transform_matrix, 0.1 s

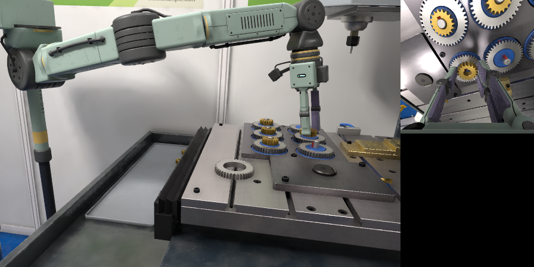R 926 -10 925, 17 -6 -98, 36 93 0, 38. Base. Camera 774 -747 1111, -14 95 -29, 99 16 4
matrix: -0.917 0.361 0.168 0.926 0.356 0.933 -0.060 -0.010 -0.178 0.005 -0.984 0.925; gripper: 0.038
base: 0.000 0.000 0.000

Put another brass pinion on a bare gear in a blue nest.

matrix: -0.920 0.347 0.181 0.945 0.341 0.938 -0.066 -0.020 -0.192 0.001 -0.981 0.926; gripper: 0.026
